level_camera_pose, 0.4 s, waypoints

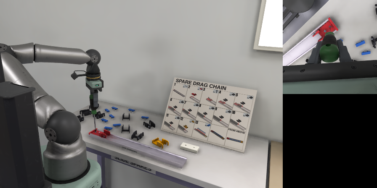R -220 425 1086, 0 100 0, -46 0 89, 32. Base. Camera 603, 1 32 95, 100 -2 0
R445606521500600500454500589032 B500500500

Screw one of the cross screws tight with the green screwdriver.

R445606522500600500454500589022
